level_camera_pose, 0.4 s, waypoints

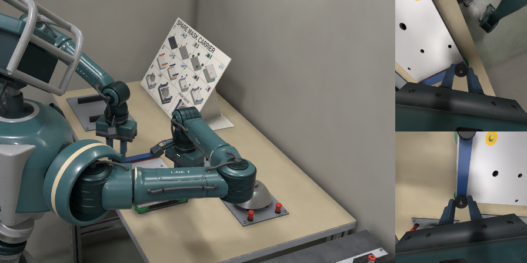R 20 944 1319, 0 100 -1, -69 0 73, 29. L -181 944 1443, 0 100 0, -97 0 25, 28. Base. Camera 1002, 3 50 86, 100 -6 0
R505736580500600499431500573029 L455736611500600500403500525028 B500500500

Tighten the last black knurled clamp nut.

R505736580500600500521500598000 L455736611500600500463500593000
